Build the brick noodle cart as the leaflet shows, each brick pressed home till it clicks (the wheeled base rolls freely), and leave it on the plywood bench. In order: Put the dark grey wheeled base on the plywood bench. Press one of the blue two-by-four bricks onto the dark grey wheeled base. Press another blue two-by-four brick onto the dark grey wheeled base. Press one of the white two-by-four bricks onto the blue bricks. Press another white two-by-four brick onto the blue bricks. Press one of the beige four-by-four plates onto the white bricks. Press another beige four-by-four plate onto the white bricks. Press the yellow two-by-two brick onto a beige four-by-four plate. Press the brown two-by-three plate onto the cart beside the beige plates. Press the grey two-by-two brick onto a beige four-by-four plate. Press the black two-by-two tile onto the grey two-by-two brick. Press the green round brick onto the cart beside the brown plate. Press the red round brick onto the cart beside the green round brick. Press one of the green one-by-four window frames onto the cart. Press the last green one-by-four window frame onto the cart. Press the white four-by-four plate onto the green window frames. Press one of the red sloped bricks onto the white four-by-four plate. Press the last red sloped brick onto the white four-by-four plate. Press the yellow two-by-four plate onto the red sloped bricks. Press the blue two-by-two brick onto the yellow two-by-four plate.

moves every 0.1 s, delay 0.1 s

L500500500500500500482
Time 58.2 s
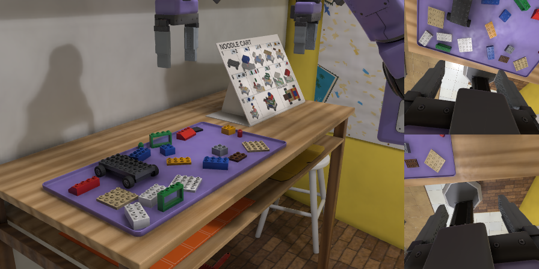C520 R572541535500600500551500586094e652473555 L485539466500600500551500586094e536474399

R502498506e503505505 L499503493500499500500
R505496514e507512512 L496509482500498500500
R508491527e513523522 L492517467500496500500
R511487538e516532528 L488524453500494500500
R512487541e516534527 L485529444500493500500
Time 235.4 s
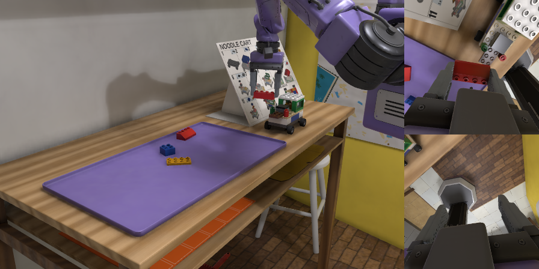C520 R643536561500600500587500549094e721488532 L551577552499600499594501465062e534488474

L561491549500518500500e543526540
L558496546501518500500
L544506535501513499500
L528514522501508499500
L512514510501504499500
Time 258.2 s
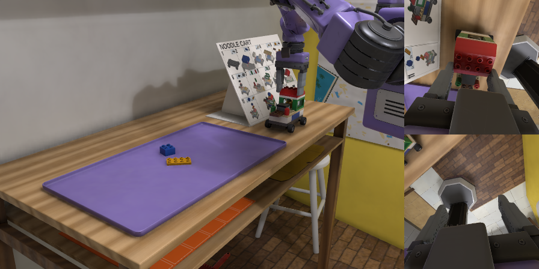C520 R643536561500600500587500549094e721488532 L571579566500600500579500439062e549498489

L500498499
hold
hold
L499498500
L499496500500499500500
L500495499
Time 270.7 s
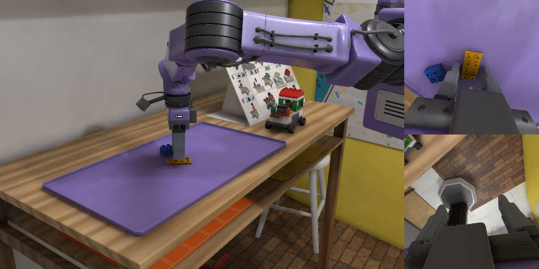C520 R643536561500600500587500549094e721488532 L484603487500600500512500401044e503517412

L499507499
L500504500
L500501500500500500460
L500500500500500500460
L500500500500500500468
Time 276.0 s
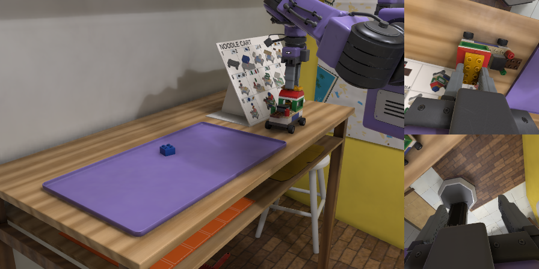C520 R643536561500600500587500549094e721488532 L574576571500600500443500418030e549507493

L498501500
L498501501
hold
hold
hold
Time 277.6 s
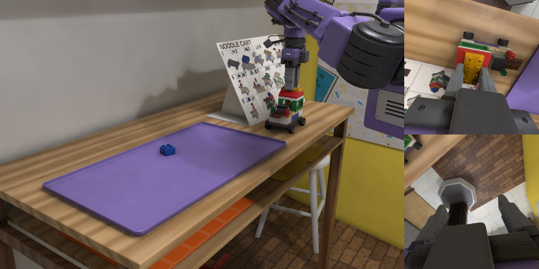C520 R643535561500600500587500549094e721488533 L573577571500600500443500418030e549508493

L499498501
L499498501500500500514
L500498500500500500512
hold
hold
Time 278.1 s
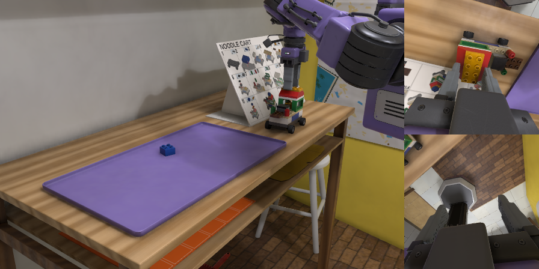C520 R643536561500600500587500549094e721488532 L573577571500600500443500418042e549507493

L500498500
L497488498
L491478494500501500500
L473483481500503500500
L454496467500505500500e454486470
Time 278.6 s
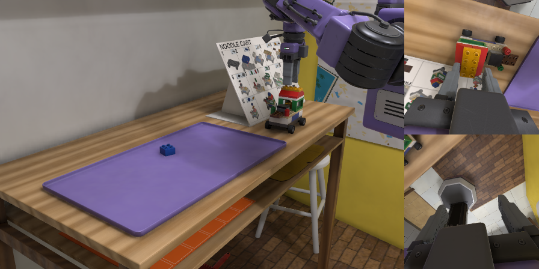C520 R643536561500600500587500549094e721488532 L571572570500600500443500418042e548505492

L441510458500507500500e444492462
L438516456500507500505e446498458
L438516456500507500500e452501457
L439515456499507500496e456505455
L438516455499507500500e460508454
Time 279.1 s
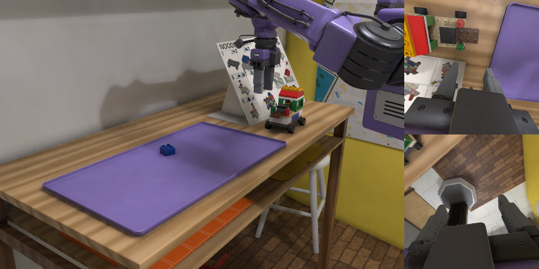C520 R643536561500600500587500549094e721488532 L544576551500600501435501424047e525501475

L437518454499507500500e464512453
L437519454499507500500e468515451
L438518454499507500500
L438517454499507501500
L438517454500507501500
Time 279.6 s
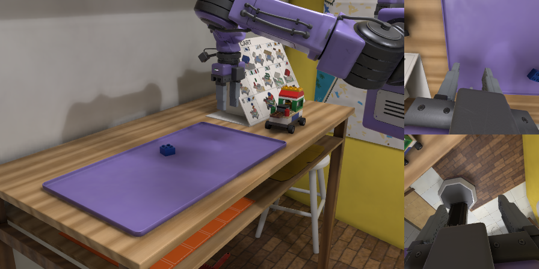C520 R643536561500600500587500549094e721488532 L515584531501600500426501432044e508506453

L438517455500507500500
L438518455500507500500e489520458
L439519455499507500500e492522462
L442519456499506501500
L454519465499505501500
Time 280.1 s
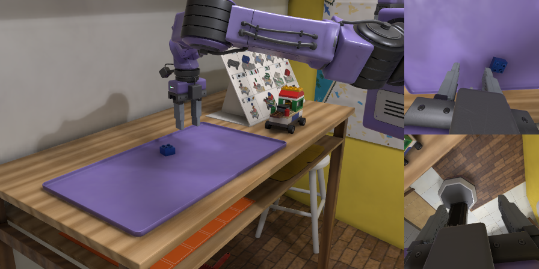C520 R643536561500600500587500549094e721488532 L487592510501600501419501441044e502515432

L470517477500504501500
L486512489
hold
hold
hold
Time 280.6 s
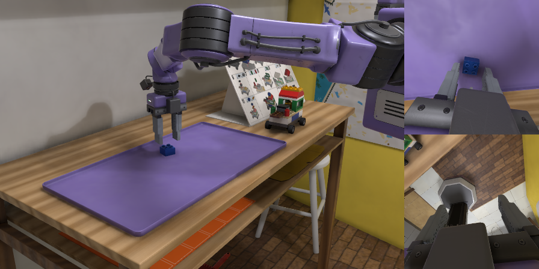C520 R643536561500600500587500549094e721488532 L476598502500600500416500445044e501519426

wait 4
L501499501
hold
L501500500
hold
hold
hold
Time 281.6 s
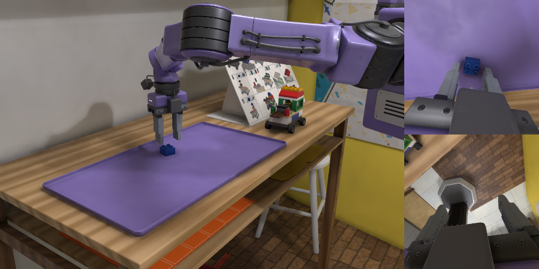C520 R643536561500600500587500549094e721488532 L476598502500600500416500445044e501519426

L498502503
L496505505500501500500
L496511505
L497516502
L499516501
L500512500
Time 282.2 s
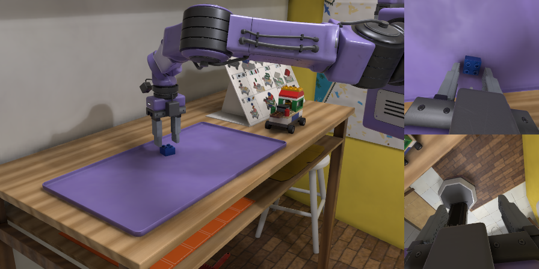C520 R643536561500600500587500549094e721488532 L475601504500600500416500446044e501520429

L500507501
L500505500
L500503500
L500501500500500500460
L500500500500500500460
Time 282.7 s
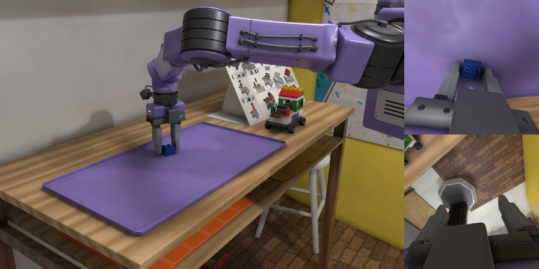C520 R643536561500600500587500549094e721488532 L475605504500600500416500446044e501521430

L500500500500500500465
hold
L501498501
L503488502
L508477506500499500500
L524470516500497500500
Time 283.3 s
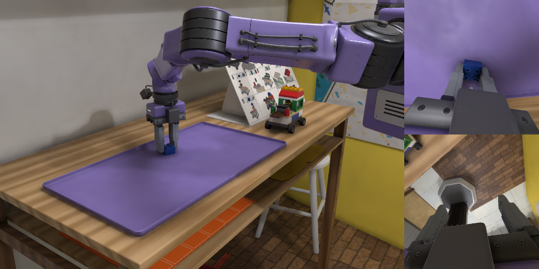C520 R643536561500600500587500549094e721488532 L475604504500600500416500446030e501521430

L541470527500495500500
L553474536500494500500e504484523
L556478540499493499500e506485530
L556480541500493499500e508485535
L556479541500493499500e511483537
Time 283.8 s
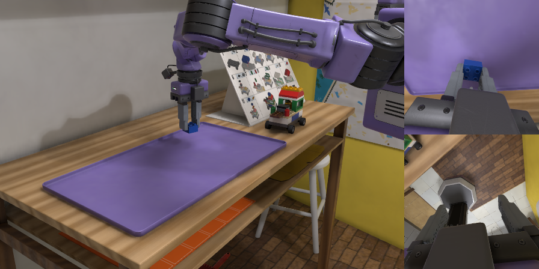C520 R643536561500600500587500549094e721488532 L493592516500600500420500439030e502514436

L556480540500494500500e514483539
L556481540500494500500
L556482541500494500500
L556481541501493499500
L556481540501493500500
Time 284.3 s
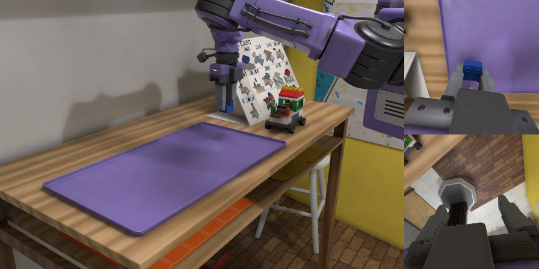C520 R643536561500600500587500549094e721488532 L519583535500600500427499431030e510506455

L556480539501494500500e531489541
L556480540500494500500e534493541
L557481540500494499500e538496541
L558482540501493500500e543496539
L559483539501493500500e546499537
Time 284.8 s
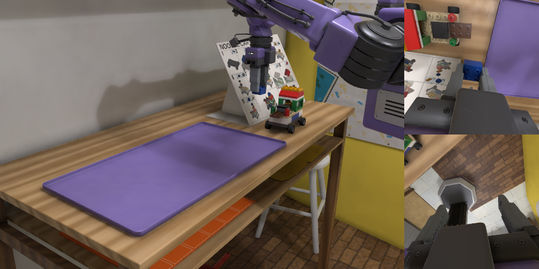C520 R643536561500600500587500549094e721488532 L543574552500600500434500425030e525501475

L558484539501494500500e550504536
L554489537501494500500
L539503528501496500500
L522514516
L506515506
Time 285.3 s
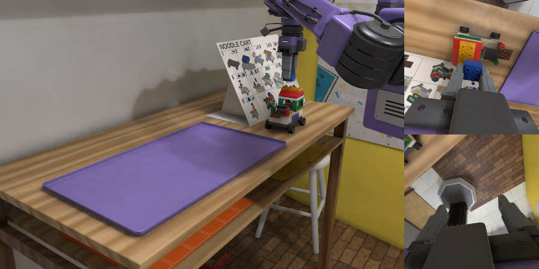C520 R643536561500600500587500549094e721488532 L572568570500600500443500418030e548503491

hold
hold
L500500500
hold
hold
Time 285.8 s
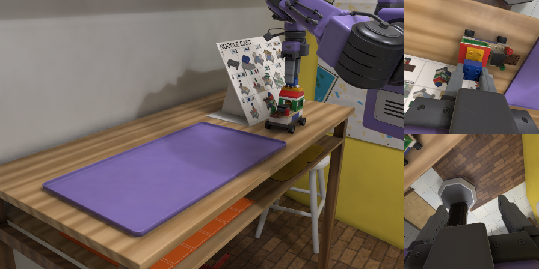C520 R643536561500600500587500549094e721488532 L573572572500600501443500418030e550505492

hold
L499503498
L500506497
L500506497
hold
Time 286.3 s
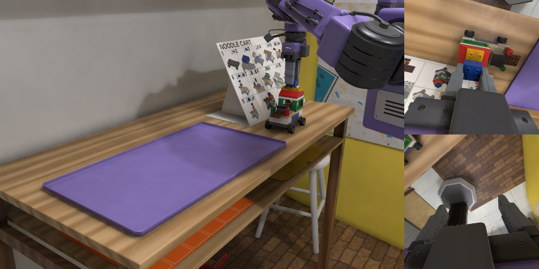C520 R643536561500600500587500549094e721488532 L573573571500600500443500418030e549505492

L501502499
L502502499
L501502499
L500501500
L499501501
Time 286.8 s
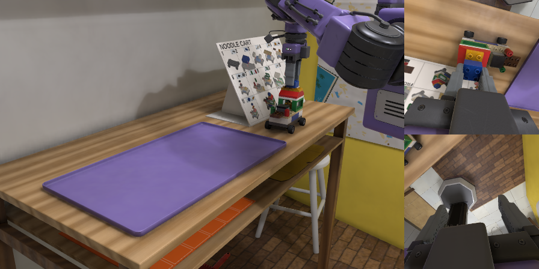C520 R643536561500600500587500549094e721488532 L574573571500600501443500418030e549505492

L498501502
hold
hold
L499502500
hold
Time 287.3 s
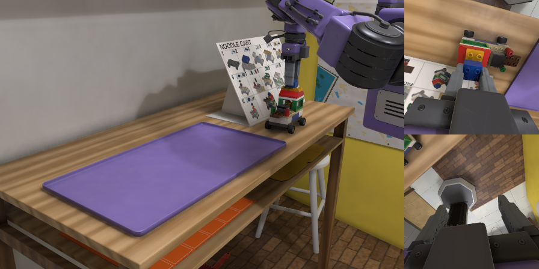C520 R643536561500600500587500549094e721488532 L573573571500600500443500418030e549505492

hold
hold
hold
L500499500
L500496500
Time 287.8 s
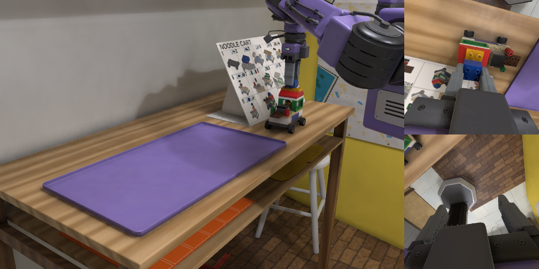C520 R643536561500600500587500549094e721488532 L573573571500600500443500418030e549505492

hold
L500499499
L500502498
L500505499
L500505500
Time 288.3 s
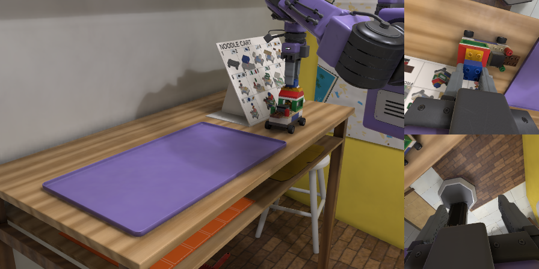C520 R643536561500600500587500549094e721488532 L573573571500600500443500418030e549505492

hold
L500502499
L501502499
hold
L500501500
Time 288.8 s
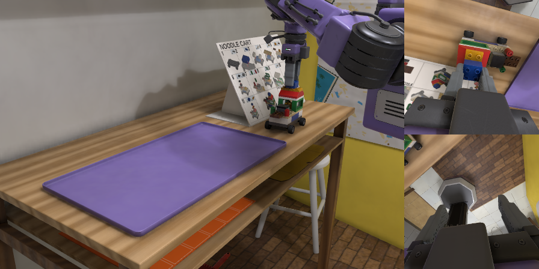C520 R643536561500600500587500549094e721488532 L573574571500600501443500418030e549505492

L499501500
L498501501
hold
hold
hold
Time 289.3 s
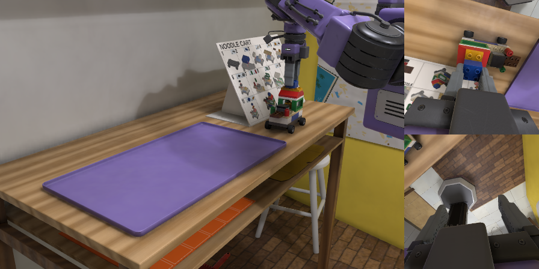C520 R643536561500600500587500549094e721488532 L573574571500600500443500418030e549505492

L499503500
L500504500
L500508500499500500500
L499511500
L499511500
hold
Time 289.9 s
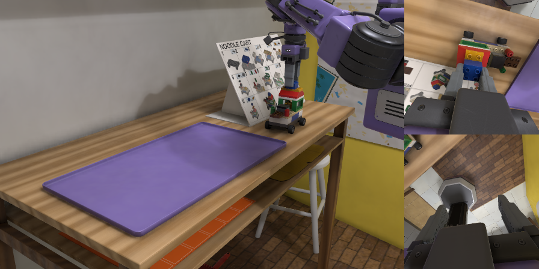C520 R643535561500600500587500549094e721488532 L573574571500600500443500418030e549506492

hold
hold
hold
hold
L499504500
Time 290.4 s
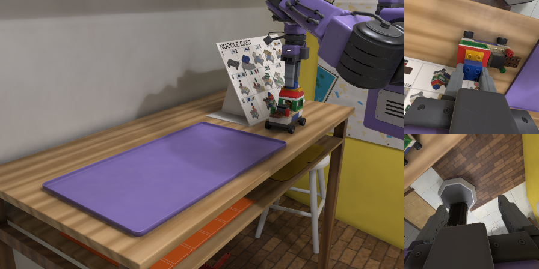C520 R643535561500600500587500549094e721488532 L573574571500600500443500418030e549506492

L499500500500500500500
hold
L499500500500500500514
L500500500500500500512
hold
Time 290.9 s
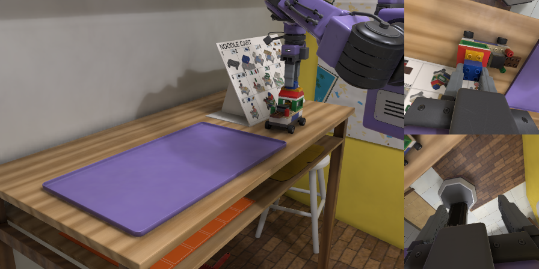C520 R643536561500600500587500549094e721488532 L573574571500600500443500418036e549505492

hold
L500498500
L500489500
L499478498
L499468490
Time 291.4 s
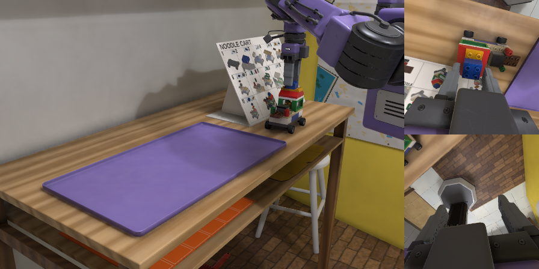C520 R643536561500600500587500549094e721488532 L573572571500600500443500418042e549505492

L499464479
L499471465
L500482453e471470467
L500491446e468474463
L501495446e471478463
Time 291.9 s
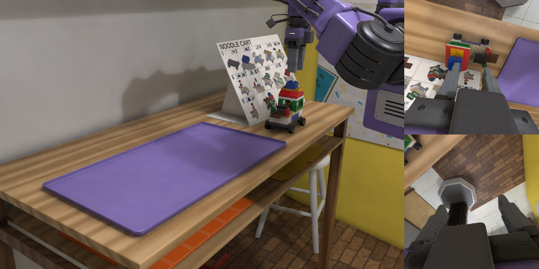C520 R643536561500600500587500549094e721488532 L573560557500600501443501418042e542493483

L501496455
L501497467
L500499482
L500500493
hold
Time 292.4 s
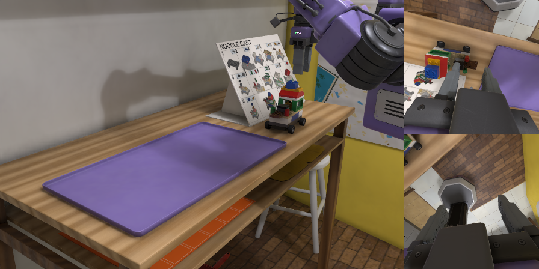C520 R643536561500600500587500549094e721488532 L573558541500600501443501418042e533485470

hold
hold
hold
hold
hold
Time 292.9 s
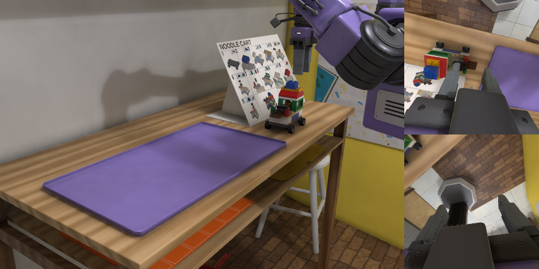C520 R643536561500600500587500549094e721488532 L573559541500600500443500418042e533485470

L500500499
hold
hold
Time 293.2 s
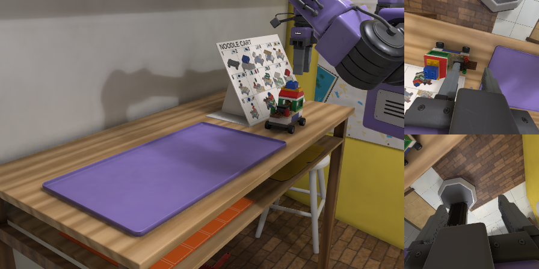C520 R643536561500600500587500549094e721488532 L573559541500600500443500418042e533485470

hold
hold
hold
hold
hold
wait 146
done
